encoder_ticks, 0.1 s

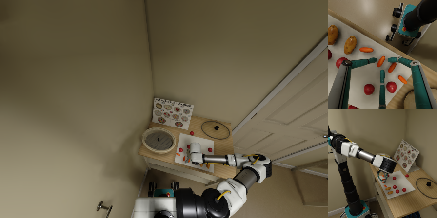R joints 69 64 -114 135 51 -69 5, 344 -237 42, 0 0 -100, 26 97 0, 40, tips 0 -26 199, 23 13 199, -22 13 199. Torso joints 536. Base. Camera 48 -10 1194, 61 0 -79, 0 -100 0
2832,2774,755,3578,2630,1262,2109,40,0,-26,199,23,13,199,-22,13,199,536,0,0,2048

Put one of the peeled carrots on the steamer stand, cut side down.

2814,2763,751,3556,2613,1278,2109,42,0,-28,199,23,14,199,-24,14,199,536,0,0,2048
